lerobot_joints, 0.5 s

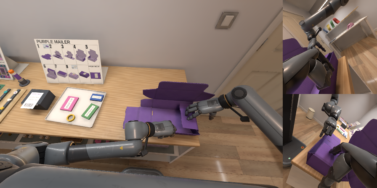R joints -1 58 -11 114 91 -77 -66, 421 -276 921, 0 2 -100, 1 100 2, 96, tips 17 -13 122, 29 102 125, 6 109 125, -18 107 121. L joints 16 37 -75 117 9 -22 17, 329 -126 891, 13 -42 -90, -27 86 -44, 0, tips 23 -44 80, 24 -48 124, 6 -44 75, -13 -40 67. Torso joints 759. Base. Camera 122 6 1504, 59 5 -81, 8 -100 0
{"right_j1.pos": -1.0, "right_j2.pos": 58.0, "right_j3.pos": -10.6, "right_j4.pos": 114.5, "right_j5.pos": 90.6, "right_j6.pos": -77.0, "right_j7.pos": -66.4, "right_grip.pos": 100, "right_thumb_x.pos": 16.9, "right_thumb_y.pos": -12.7, "right_thumb_z.pos": 121.9, "right_index_x.pos": 28.7, "right_index_y.pos": 102.3, "right_index_z.pos": 124.7, "right_middle_x.pos": 5.6, "right_middle_y.pos": 109.4, "right_middle_z.pos": 124.8, "right_ring_x.pos": -18.0, "right_ring_y.pos": 106.9, "right_ring_z.pos": 120.6, "left_j1.pos": 15.8, "left_j2.pos": 36.6, "left_j3.pos": -75.0, "left_j4.pos": 116.5, "left_j5.pos": 8.8, "left_j6.pos": -21.9, "left_j7.pos": 17.0, "left_grip.pos": 0, "left_thumb_x.pos": 23.4, "left_thumb_y.pos": -43.9, "left_thumb_z.pos": 80.5, "left_index_x.pos": 23.5, "left_index_y.pos": -47.7, "left_index_z.pos": 124.0, "left_middle_x.pos": 5.6, "left_middle_y.pos": -43.6, "left_middle_z.pos": 75.4, "left_ring_x.pos": -13.1, "left_ring_y.pos": -40.4, "left_ring_z.pos": 67.1, "t1.pos": 758.6, "forward.pos": 0.0, "left.pos": 0.0, "turn_left.pos": 0.0}

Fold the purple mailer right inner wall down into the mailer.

{"right_j1.pos": -0.8, "right_j2.pos": 58.3, "right_j3.pos": -10.9, "right_j4.pos": 114.0, "right_j5.pos": 90.2, "right_j6.pos": -77.3, "right_j7.pos": -66.4, "right_grip.pos": 100, "right_thumb_x.pos": 17.0, "right_thumb_y.pos": -12.5, "right_thumb_z.pos": 121.9, "right_index_x.pos": 29.2, "right_index_y.pos": 106.4, "right_index_z.pos": 122.9, "right_middle_x.pos": 5.6, "right_middle_y.pos": 106.4, "right_middle_z.pos": 124.8, "right_ring_x.pos": -17.9, "right_ring_y.pos": 107.0, "right_ring_z.pos": 120.6, "left_j1.pos": 18.5, "left_j2.pos": 36.4, "left_j3.pos": -75.0, "left_j4.pos": 115.0, "left_j5.pos": 11.3, "left_j6.pos": -21.2, "left_j7.pos": 17.2, "left_grip.pos": 0, "left_thumb_x.pos": 23.4, "left_thumb_y.pos": -44.1, "left_thumb_z.pos": 80.5, "left_index_x.pos": 23.6, "left_index_y.pos": -46.7, "left_index_z.pos": 123.6, "left_middle_x.pos": 5.6, "left_middle_y.pos": -43.6, "left_middle_z.pos": 75.3, "left_ring_x.pos": -13.0, "left_ring_y.pos": -40.4, "left_ring_z.pos": 67.0, "t1.pos": 758.4, "forward.pos": 0.0, "left.pos": 0.0, "turn_left.pos": 0.0}
